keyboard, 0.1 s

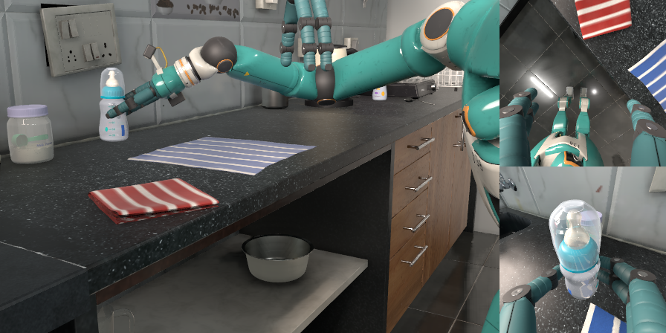R -269 132 1093, -89 46 -4, -5 0 100, 45, tips 0 -34 145, 12 28 147, -12 27 147. L 73 25 799, 0 100 0, -22 0 98, 126, tips 0 75 145, 12 -74 147, -12 -74 147. Camera 1078, 0 22 97, 100 1 0

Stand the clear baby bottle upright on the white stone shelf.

R> d16 r9 w15 x14
